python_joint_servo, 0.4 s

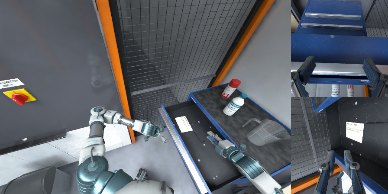R joints 70 70 -76 127 55 -33 -61, 510 -178 224, 65 56 -51, -38 -34 -86, 20. L joints 69 51 -87 131 42 -59 46, 434 78 112, 47 -43 -78, 67 74 0, 96. Torso joints 368. Base. Head 29 47. Camera 76 38 872, 59 34 -73, 49 -87 0
right.servo_j([1.215, 1.224, -1.322, 2.219, 0.960, -0.578, -1.066])
right.gripper.move(0.020)
left.servo_j([1.199, 0.885, -1.519, 2.291, 0.730, -1.024, 0.809])
left.gripper.move(0.096)
torso.move(0.368)
base.move(0.000, 0.000, 0.000)
head.move(0.514, 0.821)

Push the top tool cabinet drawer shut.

right.servo_j([1.227, 1.237, -1.322, 2.223, 0.992, -0.576, -1.088])
left.servo_j([1.177, 0.884, -1.523, 2.293, 0.692, -1.005, 0.813])
head.move(0.512, 0.821)
